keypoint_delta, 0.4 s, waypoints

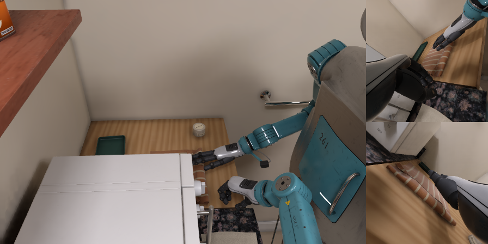R 113 783 745, -35 94 -2, -93 -35 -5, 30, tips 56 104 75, 27 144 97, 4 153 102. L 147 704 548, -16 98 14, 77 21 -60, 18, tips 15 -31 125, 21 -63 126, 4 -63 125. Base. Camera 1704, 0 60 80, 100 0 0

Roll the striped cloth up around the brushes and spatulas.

R518515486477494499488491500t500500500i500500500 L515502483496500503494494512t500500500i500500500m500500500 B500500500
